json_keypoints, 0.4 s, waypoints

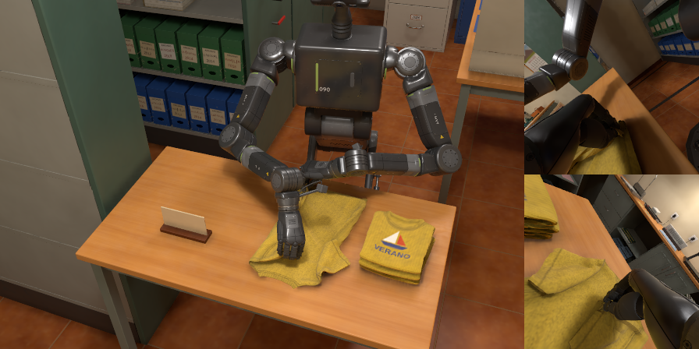R 618 -50 34, 2 -6 -100, 94 35 0, 0, tips 16 41 125, 22 53 127, 4 48 125, -13 47 122, -28 49 110. L 298 -64 27, -7 -33 -94, 18 92 -34, 0, tips 12 -42 124, 22 -50 125, 2 -52 126, -13 -47 122, -27 -49 109. Base. Camera 1717 157 1260, -75 -20 -64, -22 98 -5
{"right": {"points": [616.1, -42.8, 153.7, 609.0, -53.7, 34.0, 627.8, -46.7, 33.9], "thumb": [16.1, 41.4, 125.2], "index": [22.3, 53.2, 126.5], "middle": [3.5, 48.1, 124.9], "ring": [-12.6, 47.2, 121.8], "little": [-27.7, 49.5, 109.6]}, "left": {"points": [306.5, -24.8, 139.9, 300.1, -55.2, 23.5, 296.6, -73.7, 30.3], "thumb": [12.3, -41.9, 123.9], "index": [21.6, -49.7, 125.5], "middle": [2.1, -51.8, 126.4], "ring": [-13.0, -46.8, 121.9], "little": [-27.2, -48.7, 109.0]}, "base": [0.0, 0.0, 0.000]}

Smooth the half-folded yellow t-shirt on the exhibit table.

{"right": {"points": [618.1, -35.0, 153.3, 611.9, -45.8, 33.6, 630.7, -39.0, 33.7], "thumb": [21.6, 88.4, 95.3], "index": [17.7, 23.7, 110.8], "middle": [4.8, 36.1, 117.5], "ring": [-12.6, 47.4, 121.8], "little": [-27.6, 49.4, 109.6]}, "left": {"points": [306.5, -24.8, 139.6, 300.1, -55.4, 23.3, 296.6, -73.8, 30.1], "thumb": [21.5, -84.1, 96.5], "index": [17.8, -23.4, 110.9], "middle": [5.7, -36.7, 117.8], "ring": [-13.0, -47.3, 121.8], "little": [-27.1, -49.5, 109.0]}}
